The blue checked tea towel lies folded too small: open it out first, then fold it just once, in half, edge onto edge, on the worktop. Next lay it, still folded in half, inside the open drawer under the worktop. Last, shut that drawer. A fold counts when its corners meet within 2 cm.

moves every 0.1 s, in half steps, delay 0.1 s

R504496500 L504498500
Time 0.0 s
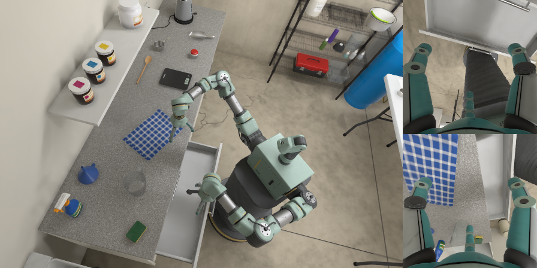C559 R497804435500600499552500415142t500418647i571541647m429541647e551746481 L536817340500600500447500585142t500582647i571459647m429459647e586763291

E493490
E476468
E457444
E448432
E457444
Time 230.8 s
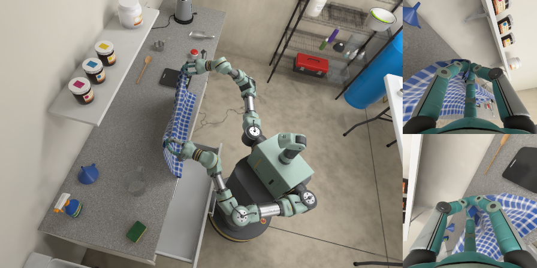C559 R501776528416546529543589486000t500494646i507500647m492506646e605794517 L485776399413514548488401507000t500507647i509495647m494498647e571787313

R429550502 L441550502501504506500
R429552502500498500500 L441550502
R429550502 L440552500503504503500
R431552502500498498500 L442550499503504503500
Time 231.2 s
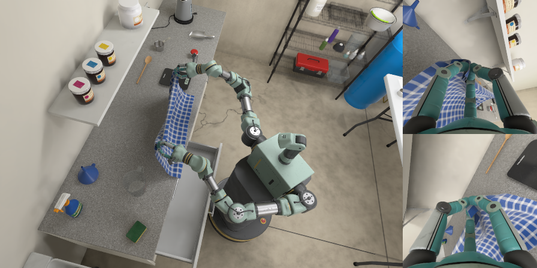C559 R488785529416546527544589486000t500494646i507500647m492506646e598797517 L474785400414511550491401506000t500507647i509495647m494498647e570793317

R433550502 L448552498
R438552500e453514493 L458552497501502504500
R449550500e459516493 L472550496
R457548500 L485550497500500500500
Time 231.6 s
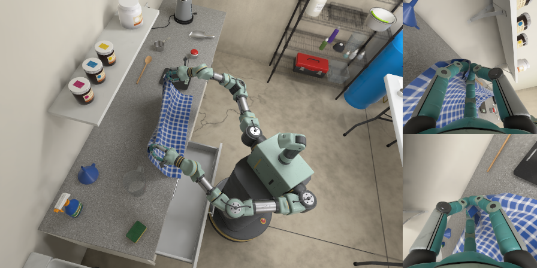C559 R477794529416547527545588486000t500494646i507500647m492506646e590798517 L465794400415509551492400505000t500507647i509495647m494498647e569797323

R465544498 L495546497
R469544497 L500544498
R475540498 L501540498
R477534499 L501534498
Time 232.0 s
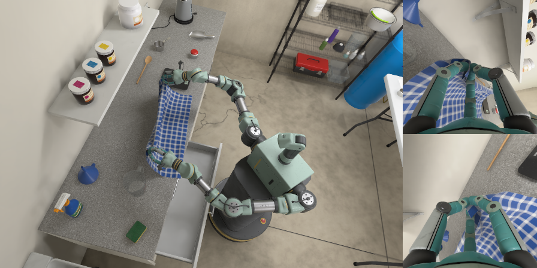C559 R470803529416547527545588486000t500494646i507500647m492506646e586800516 L463803400415510551492400505000t500507647i509495647m494498647e569802325

R487520499 L503522497498500499500
hold
hold
R504496499
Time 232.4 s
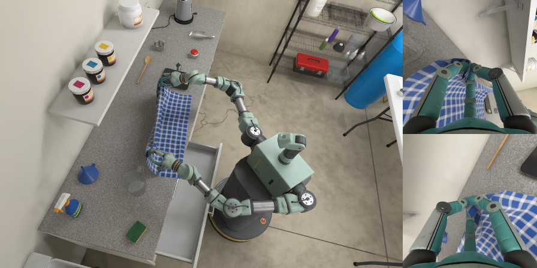C559 R467807529416547527545588486000t500494646i507500647m492506646e584801515 L462807399415511551491401506000t500507647i509495647m494498647e569805326

hold
R502496500500498500500
hold
hold
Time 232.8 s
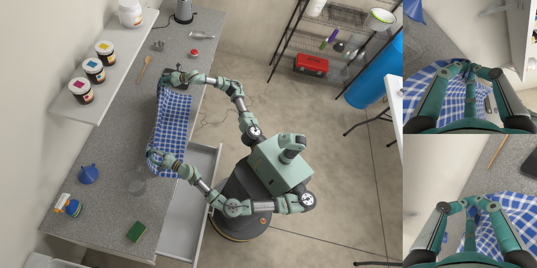C559 R467807529416547526545588486000t500494646i507500647m492506646e584801515 L463807399415511551491401506000t500507647i509495647m494498647e569805326

hold
hold
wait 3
R508518498500500498500 L508518498500500498500
R512538497499498494500e504510501 L510538498497500497500e501524506
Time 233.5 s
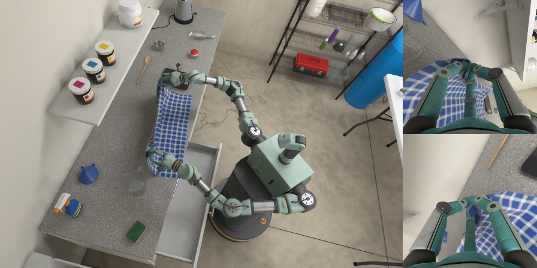C559 R467807529416547526545588486000t500494646i507500647m492506646e584801515 L463807399415511551491401506000t500507647i509495647m494498647e569804326

R516556496498496490500 L514556497496500493500e504532501
R519558495498494490500 L516560498496500491500
R528560496498494490500 L522560497493498489500
R538562495497494488500 L530562497492496485500
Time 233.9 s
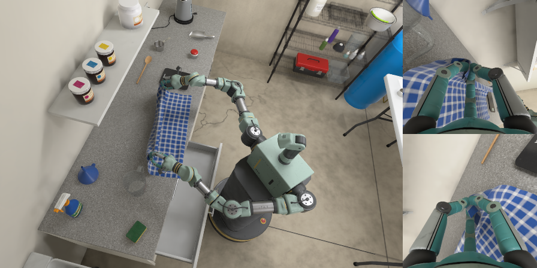C559 R469816529418551524550586487000t500494646i507500647m492506646e586802516 L464816399415516551487401508000t500507647i509495647m494498647e569809325

R548560493495492489500 L542560494490492484500
R556556493495492487500e542510504 L550558492490490482500
R564554491497490486500e544512504 L556554493489488480500
R566550491497490486500 L558550493489488480500
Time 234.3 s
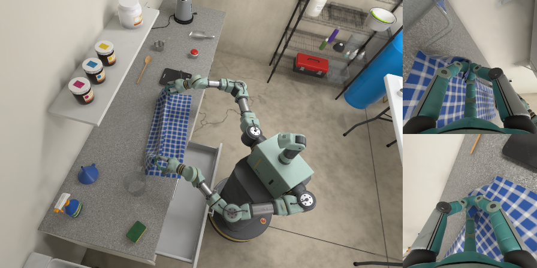C559 R477827528420557519556582487000t500494646i507500647m492506646e593803517 L470827398415526546477403513000t500507647i509495647m494498647e571814322

R568546492497490488500 L558544494491486478500
R566540493497492488500 L556540495491484478500
R566536493497492488500 L556534495491482478500
R564534491497490488500e545504498 L556532495491482478500e502514510
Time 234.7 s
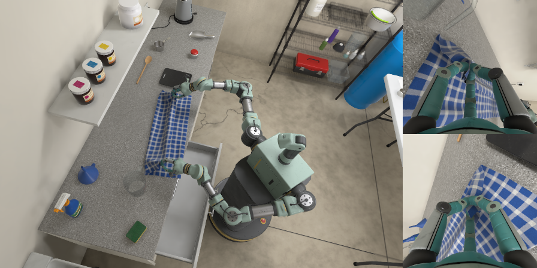C559 R487835526424563514562578489000t500494646i507500647m492506646e602804517 L479835397416539537464408515000t500507647i509495647m494498647e572818319

R562530494498490490500e545506498 L554530495491482478500
R556528493498492490500e538508497 L549526497493484479500
R550522494500494492500 L542520496493486481500
R540518495500494492500 L534516496494488485500
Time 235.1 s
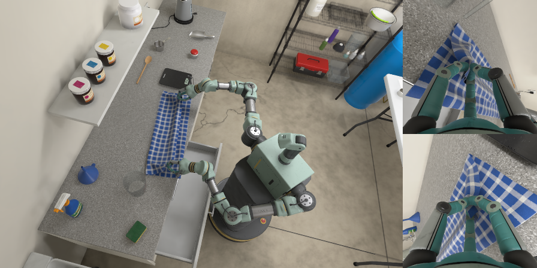C559 R497841525427567510567574491000t500494646i507500647m492505646e611805517 L488841396418551527452414515000t500507647i509495647m494498647e572821320

R528510496 L524510496
L514504499497496495500
hold
hold
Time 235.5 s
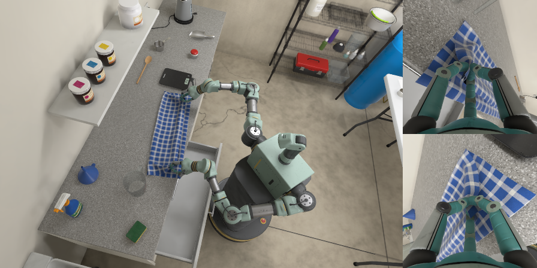C559 R501843524429570508569572493000t500494646i507500647m492505646e614805516 L491843395420556522446417515000t500506647i509495647m494498647e572821321

L502496500
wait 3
L500498500
hold
hold
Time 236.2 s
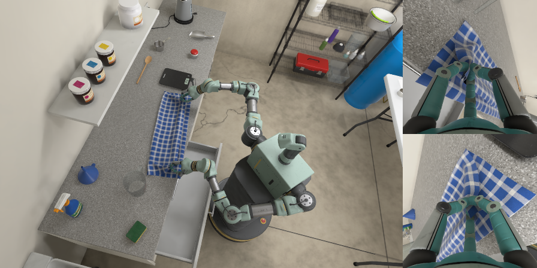C559 R501843524429570508569572493000t500494646i507500647m492505646e614805516 L491843396420556522446417515000t500506647i509495647m494498647e572821322

hold
hold
R516504496500500498500 L514504497499494496500
R525512494499498496500 L526512496498490492500
R537520491499496494500 L534520496497488488500
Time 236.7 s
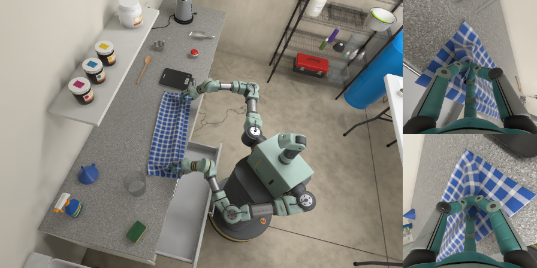C559 R501843524429570508569572493000t500494646i507500647m492505646e614805516 L491844395420556521446417515000t500506647i509495647m494498647e572821322

R539522491499496494500 L536522496497488486500
R537520491499496494500 L534522494497488486500t500471479
R533518490499498494500 L532520495497490488500
R529516491499498494500e514506497 L530518495498490490500
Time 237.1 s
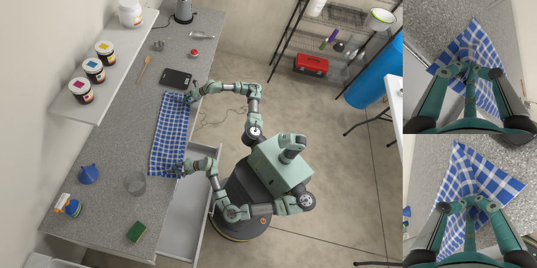C559 R507847523431572506572569494000t500494646i507500647m492505646e619805516 L496848395423562515439422512000t500506647i509495647m494498647e572822323

R525514492499498494500e512508497 L526514496498492490500
R518508496 L518508498
hold
hold
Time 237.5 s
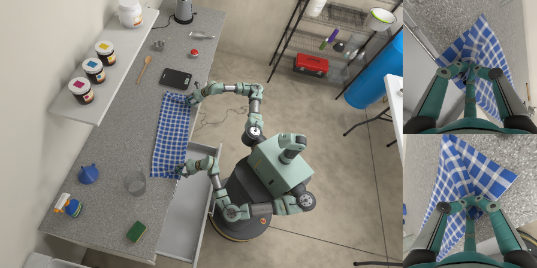C559 R511850522433574505574567494000t500494646i507500647m492505646e622806515 L500851394426567510434425510000t500506647i509495647m494498647e573823324

hold
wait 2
R502502501
R502508501
R503514503
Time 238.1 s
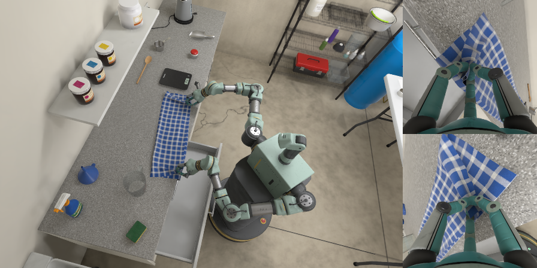C559 R511850522433574505574567494000t500494646i507500647m492505646e622806515 L500851394426567510434426510000t500506647i509495647m494498647e573824324

R503514503
R503514503
R501514504
hold
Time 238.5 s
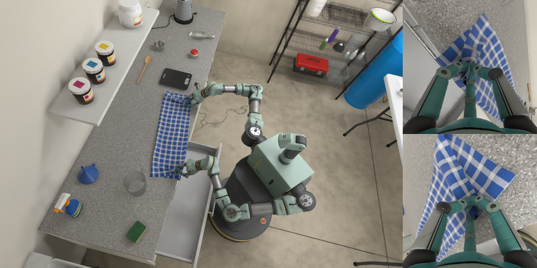C559 R511853522433574505574567494000t500494646i507500647m492506647e622807515 L500851394426567510434426510000t500506647i509495647m494498647e573823324

hold
R504500501502500500500
hold
hold
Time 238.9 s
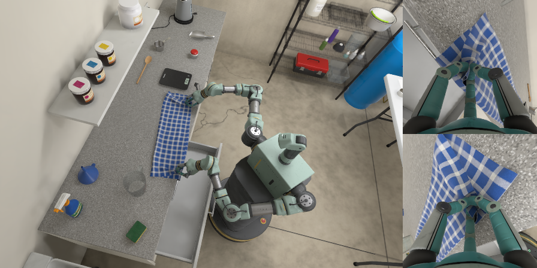C559 R511854523433574505574567494000t500494646i507500647m492506647e621808515 L500851394426567510434426510000t500506647i509495647m494498647e573823325

hold
R501498506t500523484i470486474m529482475 L504496499t500475482i468518472m530516472
R498496511t500502494i490498490m510493490 L503494497t500495493i487507488m511505488
R499494513t500483499i516513499m485508499 L505492497t500514499i511493498m486490498
R498494511t500471501i526519501m476513500 L505492495t500526501i520488500m477485501
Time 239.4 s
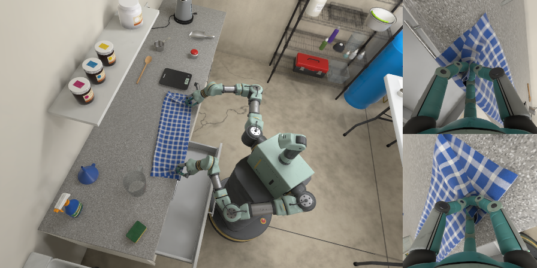C559 R511854524433574505574567495001t500492645i507501645m491506645e621807515 L501851394426567510434426510001t500508645i509495646m493499645e573823325

R500492508t500470502i529520502m473516501 L505492495t500527502i523486501m474482502
R499494506t500483501i519512501m479513501 L505492495t500516501i514492502m485490502
R502498508i514510501m484511501 L505490495t500505500i505497500m495497500
R500500508i510509501m488509501 L505488497
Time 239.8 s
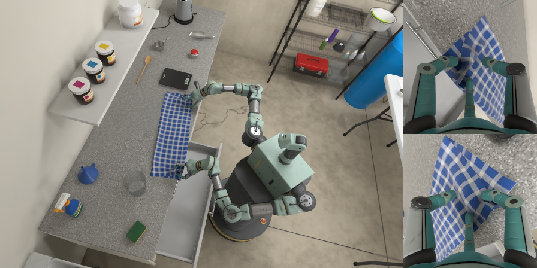C559 R510853525433574505574567495056t500462646i531516645m469516644e620807515 L501850393426567510434426510053t500535647i530483647m470482647e573823324

R500500508i509508501m490509502 L503486497
R500500508t500501500 L503486495
R500502508i506506502m493508503 L503486495
R500502508i506506502m495507502 L505486495
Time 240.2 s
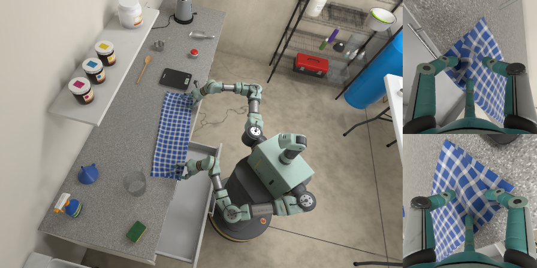C559 R510852527433574505574567494063t500462646i534520645m464519645e620806516 L501848392426567510434426510053t500535647i530483646m470483647e572822323

R500502508i505505502m496507502 L505484497
R500502508m498506502 L505486497
R500502510i503504502m500506502 L503486495
R498502511i503503502m501505502 L503486495
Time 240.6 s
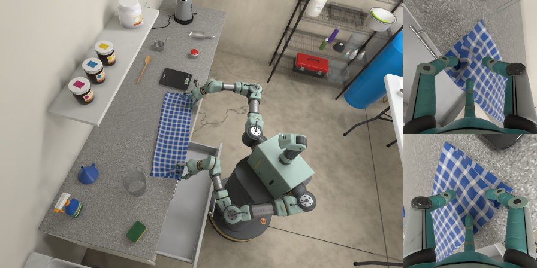C559 R510852528433574505574567494066t500462646i536521646m461520647e619806516 L502846392426567510434426510053t500535647i530483646m470483647e572821322

R498502511i502503502m502505501 L503486495
R500502508i502502501m503505501 L505484495
R502502508i501502501m504504500 L505486497
R503500505m504504500 L505486497
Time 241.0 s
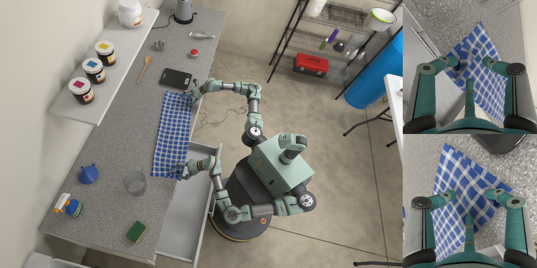C559 R509852529433574505574567494065t500462646i535521648m463520648e618806516 L502844391426567510434426510053t500535647i530483646m470483647e572820322

R503494503i501502500m505504500e494510499 L503490497
R502486501i500501500m504503500e498500500
R502474500m504503499e494494501
R502462500i499499499m503501499
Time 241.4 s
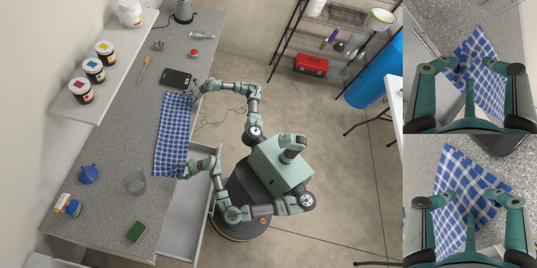C559 R509851530434575505574567494063t500462646i535521648m467523648e618806516 L502843390426567510434426510053t500535647i530483646m470483647e572819321

R503454497i498498499m500497499
R503454497m498496500 L504496499
R503468497
Rm499498500
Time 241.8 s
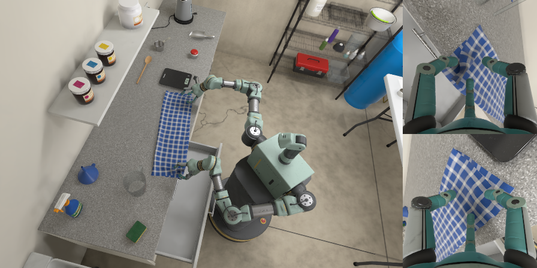C559 R509844530434575505574567495060t500462646i533520647m468520647e618803516 L502843390426567510434426510053t500535647i530483646m470483647e572819321

hold
hold
L487514505503506503500
L474530510505512505500
L466542512505514505500
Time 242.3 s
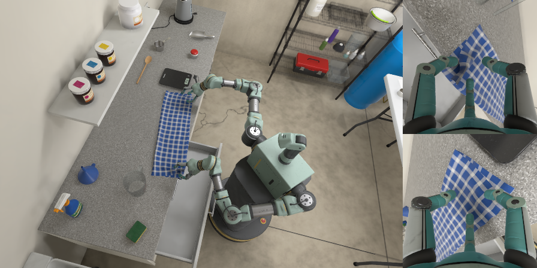C559 R509843530434575505574567495060t500462646i533520647m467519647e618802516 L502843391426567511434426510053t500535647i530483646m470483647e572819321

L472540511505512505500
L485534508503508503500
L493528504
L491516504501504504500
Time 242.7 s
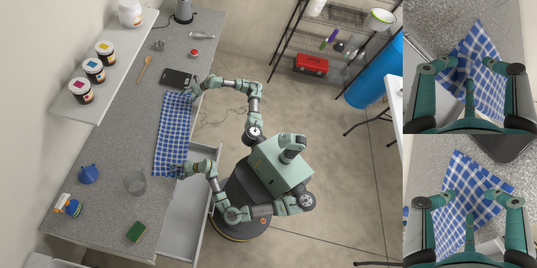C559 R509843530434575505574567495060t500462646i533520647m467519647e618802516 L496851393426565518437424513053t500535647i530483646m470483647e573824321

L481506507501504506500
L474500510501506506500
L468500512502506508500i500499501
L468500512502506508500
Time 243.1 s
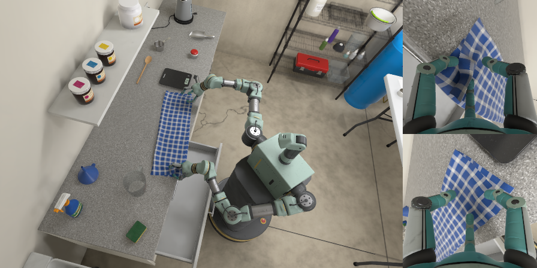C559 R509843530433574505574567495060t500462646i533520647m467519647e618802516 L493853394425563520439422514052t500535647i529484646m470484646e573825322

L467500510502506508500i500498501
L469500509502506508500
L469500509502506508500i501497501m500498501
L480500509
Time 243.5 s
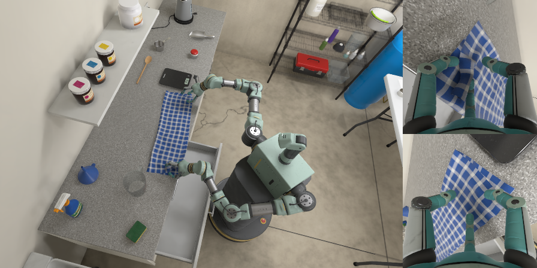C559 R509843530433574505574567495060t500462646i533520647m467519647e618802516 L488853396423559523443420515051t500535647i529485646m470484646e573824324

L489496505i501496501e501506514
L498486500e499500506
L503472497502500500500
L510452491i501497500
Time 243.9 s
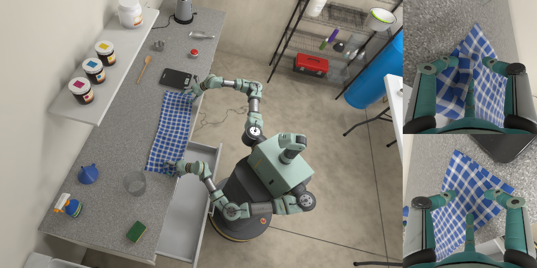C559 R509843530433574505574567495060t500462646i533520647m467519647e618802516 L485852397422558525445418516052t500535647i529483647m471483647e573824326

L515440486i500500499
L513448487i500502500m500501500
Li500502500
hold
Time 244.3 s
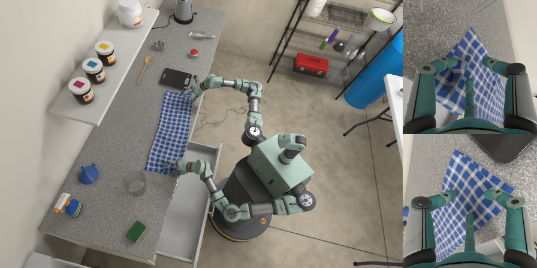C559 R509843530433574505574567495060t500462646i533520647m467519647e619802516 L486844396422557525445418515053t500535647i529482647m471482647e572820323

hold
hold
hold
R492506508 L502506500
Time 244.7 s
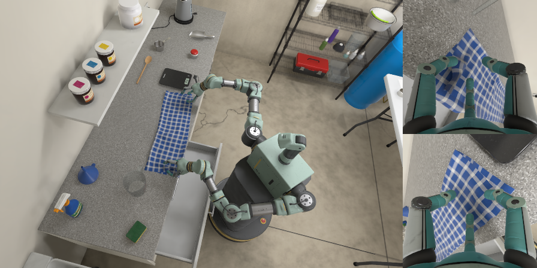C559 R509843530434575505574567495060t500462646i533520647m467519647e618802516 L486843396422558525444418515053t500535647i530483647m471483647e572819323

R482516519498500500500 L499518502
R471528527 L497530505
R470532530496500501500 L496534509
R478530522 L497530507
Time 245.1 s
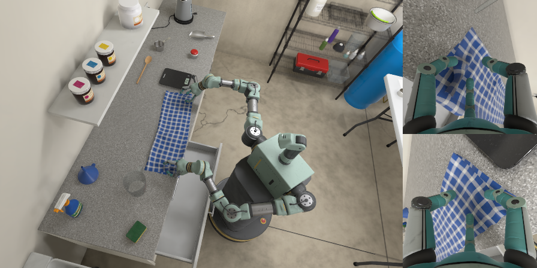C559 R506847533433575504574567494060t500462646i533520647m467519647e615803516 L485847396422558525444418515053t500535647i530483647m471483647e572821324

R487524513 L499524504
R497518505 L502518500
R500516502 L504516499
hold
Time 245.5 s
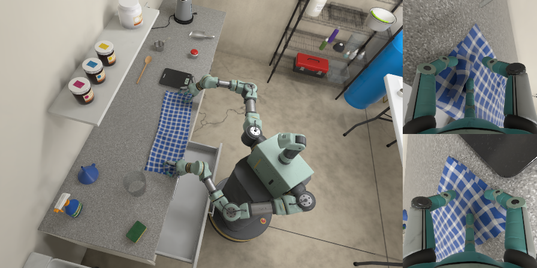C559 R503851535433574504574567493060t500462646i533520647m467519647e612806517 L485851397422558525445418515053t500535647i530483647m471483647e572823325

R506504499 L504506499
R519500495500502500500 L508502498i500499500
R535500492500506500500 L514500497
R547498491500508500500e542504494 L519500493m500498499
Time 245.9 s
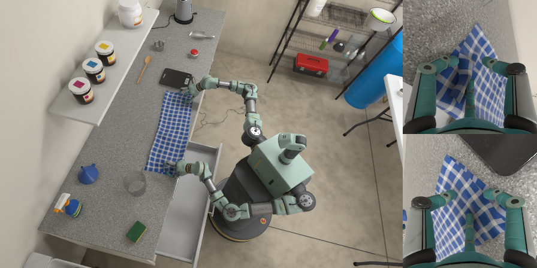C559 R504852535433574504574567493059t500462646i533518646m467518647e612807517 L485853397422557525445418515051t500535647i530485647m471484647e573824325

R551498490500510500500 L523498493500502498500i500497500
R553498490500510500500i500502500m500502500 L523498494i500496500
R553498488500510500500 L521498495
R553498488500510500500i500502500 L521500495m499498501
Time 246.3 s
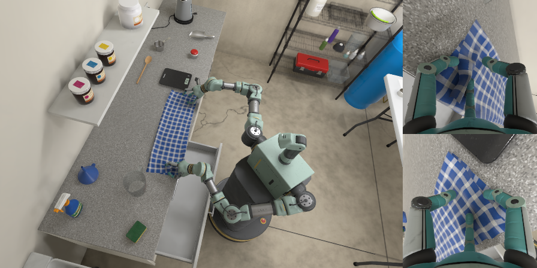C559 R512852533434574508573567489059t500462646i533518646m467518646e620807515 L488853396423558526444419516051t500535647i529485646m471484646e573825323

R551498488500510500500m500502500 L521500495i501496501
R551498490500508500500m499503500 L521500495i501495501m499497501
R549498489498508500500i501503500 L521498495500502498500
R547498491498508500500e538506487 L519500493
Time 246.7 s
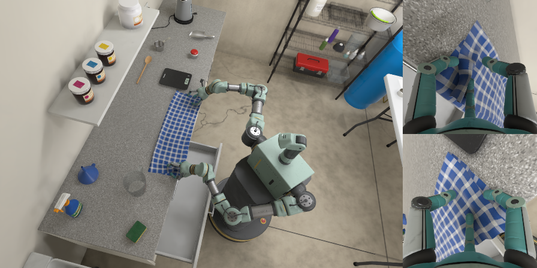C559 R520852532434574512573567485059t500462646i532518646m467518646e628806514 L491853395423558526444419516051t500535647i529484646m470484646e574826321

R541498490498508500500i501503501 L517500494i501495501
R527498494 Li501494501
R516498496500502500500m500502501 L508500498
Li502494501
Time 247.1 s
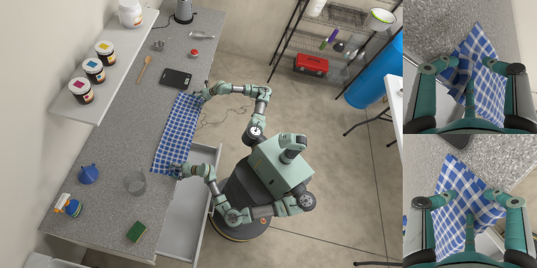C559 R526852530434574514572567482060t500462646i533519647m467520646e635806511 L493852394423559526444419517052t500535647i529484646m471483647e574826319

hold
hold
Lm500497501
Li502493501
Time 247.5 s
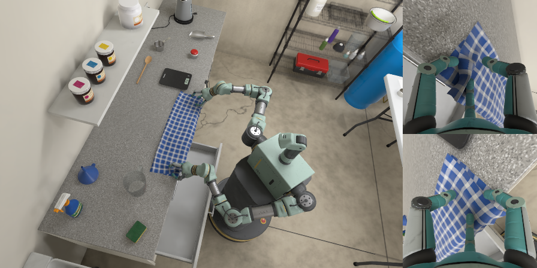C559 R527852530434574514572567482060t500462646i533519647m467519647e635806511 L493852394423559526444419517052t500535647i529484646m471483647e574826319

Lm500496500
hold
hold
hold
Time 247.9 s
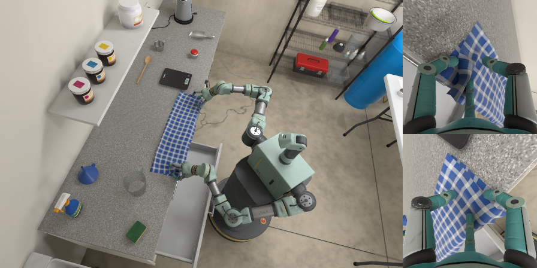C559 R527852530434574514572567482060t500462646i533519647m467519647e635806511 L493852395423559526444419517052t500535647i529484647m471483646e574826319

Rm500501500
Ri501503500
Li502493501
Lm499497501
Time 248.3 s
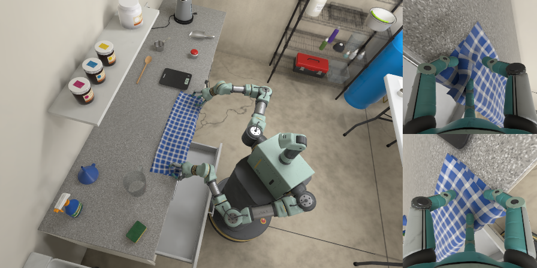C559 R527852530434574514572567482059t500462646i533519647m467519647e635806511 L493852395423559526444419517052t500535647i529484647m471483646e574826319

hold
hold
Li502492500
hold
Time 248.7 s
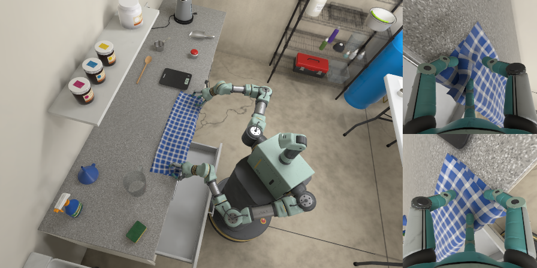C559 R527852530434574514572567482060t500462646i533519646m467519647e635806511 L493852395423559526444419517052t500535647i529483647m471483647e574826319

hold
hold
Rm500501499
Li503493501m499498500
